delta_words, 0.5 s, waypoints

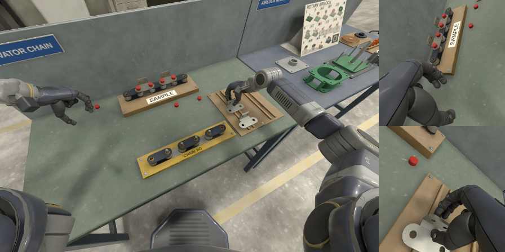R 214 541 541, 0 100 0, -46 1 89, 26, tips 15 26 125, 24 67 125, 6 68 126, -10 40 66, -21 39 60. L -368 393 326, 0 100 0, -43 0 -90, 49, tips 15 -15 124, 24 -79 126, 6 -79 126, -10 -40 66, -21 -39 60. Base. Head 0 54. Camera 1435, 0 81 58, 100 0 0

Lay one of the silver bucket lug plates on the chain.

R up 1 tipaway 0 close 11t500506500i500496500m500494500r500500501l500500500 L right 0 ccw 1 open 1t500500500i500500500m500500500r500500500l500499500 B500500500
